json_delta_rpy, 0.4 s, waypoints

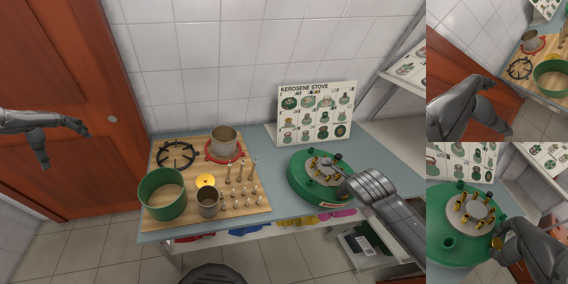R 395 -423 90, 5 -4 -100, 66 -75 6, 24, tips 16 30 123, 25 67 125, 6 72 124, -10 41 56, -22 41 51. L 333 416 313, 1 0 -100, -97 26 0, 96, tips 15 12 123, 21 -106 124, 4 -106 125, -13 -107 122, -28 -104 102. Base. Head 5 45. Camera 72 8 633, 70 6 -71, 9 -100 0

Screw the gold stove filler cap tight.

{"right": {"position": {"x": -1.4, "y": -1.0, "z": 1.2}, "rotation": {"roll": -0.6, "pitch": 0.5, "yaw": -8.5}, "grip": 0.09, "thumb": {"thumb_x": 1.2, "thumb_y": 24.3, "thumb_z": -9.1}, "index": {"index_x": -3.2, "index_y": -16.3, "index_z": -5.7}, "middle": {"middle_x": 0.1, "middle_y": -13.9, "middle_z": -4.8}, "ring": {"ring_x": -0.4, "ring_y": 2.3, "ring_z": -0.2}, "little": {"little_x": 0.8, "little_y": -0.7, "little_z": 0.8}}, "left": {"position": {"x": -0.4, "y": 0.1, "z": 0.2}, "rotation": {"roll": -0.1, "pitch": 0.0, "yaw": 0.0}, "thumb": {"thumb_x": 0.0, "thumb_y": -0.1, "thumb_z": 0.0}, "index": {"index_x": 0.0, "index_y": 0.1, "index_z": 0.0}}, "base": {"forward": -0.1, "left": 0.1, "turn_left": 0.0}}
